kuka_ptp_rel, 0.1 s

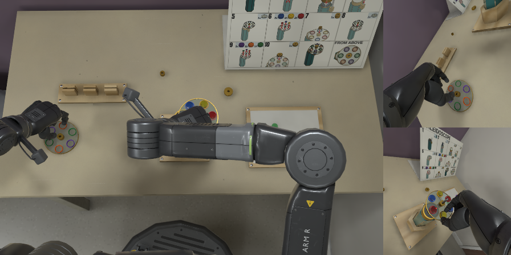R joints 118 -4 -99 99 -95 108 -38, 417 50 191, 7 -2 -100, 71 -70 6, 6, tips 15 32 124, 16 61 126, 7 45 62, -10 43 56, -22 42 51. L joints 118 105 -120 124 79 -49 2, 364 410 67, 0 1 -100, -94 34 0, 15, tips 15 -26 124, 15 -69 125, 7 -43 74, -10 -41 66, -21 -39 59. Torso joints 228. Base. Camera 139 -16 1091, 30 7 -95, 25 -97 1

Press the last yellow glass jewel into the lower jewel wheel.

R: PTP_REL {A1 0.68, A2 0.15, A3 0.61, A4 -0.29, A5 0.53, A6 0.42, A7 -0.61}
R: GRIP(7.7)
R: SET_thumb({thumb_x -0.2, thumb_y -1.8, thumb_z 0.1})
R: SET_index({index_x -0.4, index_y 1.8, index_z 0.2})
L: PTP_REL {A1 0.38, A2 -2.02, A3 0.89, A4 -0.08, A5 0.13, A6 -0.85, A7 2.07}
L: GRIP(13.9)
L: SET_thumb({thumb_x 0.2, thumb_y -1.0, thumb_z -0.1})
